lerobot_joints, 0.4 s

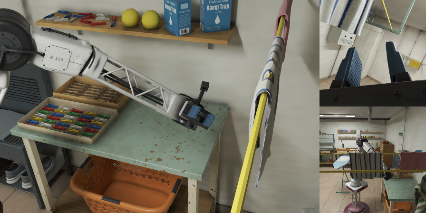R joints 4 11 16 103 -110 115 86, 751 -217 1267, -19 -84 51, -71 47 52, 40. Camera 328 -921 1830, 32 78 -54, 92 -40 -4
{"j1.pos": 4.4, "j2.pos": 10.7, "j3.pos": 16.1, "j4.pos": 103.3, "j5.pos": -110.2, "j6.pos": 114.9, "j7.pos": 86.0, "grip.pos": 43}

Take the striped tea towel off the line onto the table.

{"j1.pos": 7.9, "j2.pos": 18.7, "j3.pos": 16.3, "j4.pos": 94.7, "j5.pos": -123.9, "j6.pos": 112.8, "j7.pos": 94.9, "grip.pos": 43}
